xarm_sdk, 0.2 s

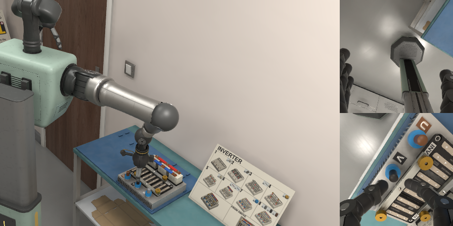R 215 -436 120, 9 2 -100, 97 24 10, 23, tips 0 -21 145, 23 103 129, 0 20 147, -23 103 129. L 438 209 547, 0 0 -100, 0 -100 0, 126, tips 0 76 145, 23 -74 147, 0 -74 147, -23 -74 147. Base. Camera -1084 -878 1239, 84 22 -49, 33 -93 14
right.set_servo_cartesian([214.6, -435.9, 120.4, 174.4, 0.0, 103.9])
right.set_gripper_position(156)
right.move_thumb(0.0, -21.3, 144.9)
right.move_index(23.0, 102.9, 128.8)
right.move_middle(0.0, 19.6, 146.7)
right.move_ring(-23.0, 102.6, 128.9)
left.set_servo_cartesian([438.0, 208.6, 547.2, -179.9, 0.1, 0.0])
left.set_gripper_position(850)
left.move_thumb(0.0, 75.7, 144.9)
left.move_index(23.0, -74.1, 146.5)
left.move_middle(0.0, -74.1, 146.5)
left.move_ring(-23.0, -74.1, 146.5)
base.move(0.0, 0.0, 0.0)

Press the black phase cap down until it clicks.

right.set_servo_cartesian([213.3, -434.8, 140.5, 174.5, 0.1, 103.9])
right.set_gripper_position(155)
right.move_thumb(0.0, -22.0, 145.4)
right.move_index(23.0, 102.8, 128.9)
right.move_middle(0.0, 19.4, 146.8)
right.move_ring(-23.0, 102.7, 128.8)
left.set_servo_cartesian([437.6, 209.0, 546.9, -180.0, 0.1, 0.0])
base.move(-0.1, -0.1, 0.0)
